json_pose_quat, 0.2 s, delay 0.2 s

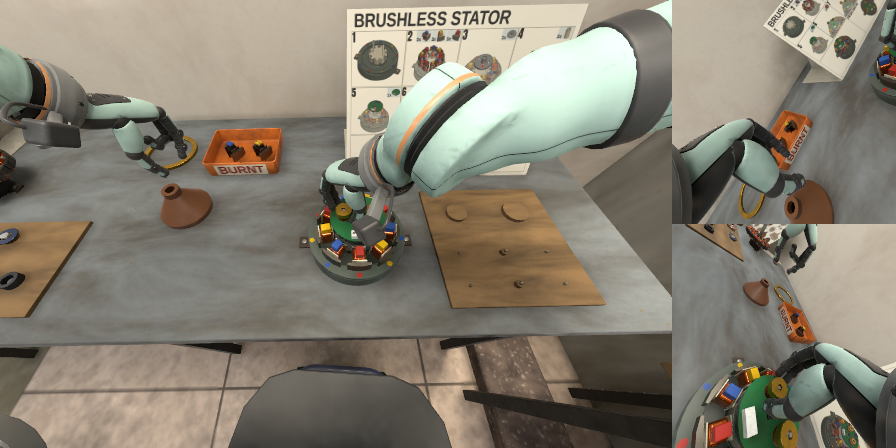R 424 9 948, 0 -1 -100, 71 71 -1, 30, tips 13 18 105, 20 61 105, 6 61 105. L 466 273 1002, 0 0 -100, -96 26 0, 16, tips 13 -19 104, 13 -59 105, 6 -36 62. Base. Head 3 41. Camera 214 6 1232, 54 4 -84, 6 -100 -2
{"right": {"position": [0.424, 0.009, 0.948], "rotation": [0.001, 0.382, 0.924, -0.005], "gripper": 0.030, "thumb": [0.013, 0.018, 0.105], "index": [0.020, 0.061, 0.105], "middle": [0.006, 0.061, 0.105]}, "left": {"position": [0.466, 0.273, 1.002], "rotation": [0.000, 0.607, -0.795, 0.000], "gripper": 0.016, "thumb": [0.013, -0.019, 0.104], "index": [0.013, -0.059, 0.105], "middle": [0.006, -0.036, 0.062]}, "base": [0.000, 0.000, 0.000], "head": [0.059, 0.721]}

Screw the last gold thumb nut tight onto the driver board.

{"right": {"position": [0.426, 0.009, 0.948], "rotation": [-0.001, -0.033, 0.999, -0.001], "thumb": [0.012, 0.018, 0.105], "index": [0.021, 0.061, 0.105]}, "left": {"position": [0.465, 0.273, 1.002], "rotation": [0.000, 0.607, -0.794, -0.001], "thumb": [0.014, -0.019, 0.104], "middle": [0.005, -0.037, 0.062]}, "head": [0.059, 0.722]}
